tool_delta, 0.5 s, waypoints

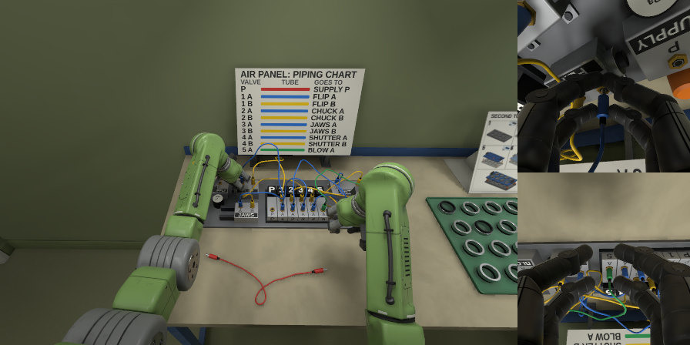R 227 582 374, -1 95 31, -100 -1 0, 19, tips 18 -18 146, 18 18 146, -18 17 147, -18 -17 147. L -72 668 604, 26 90 33, -81 2 58, 0, tips 18 5 146, 18 -8 146, -18 -12 146, -18 12 146. Base. Head 0 46. Camera 743, 0 72 70, 100 0 0

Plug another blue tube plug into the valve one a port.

R500500500t500500500i500499500m500500500r500500500 L502500505500500500500t500496498i500505498m500506498r500495498 B500500500
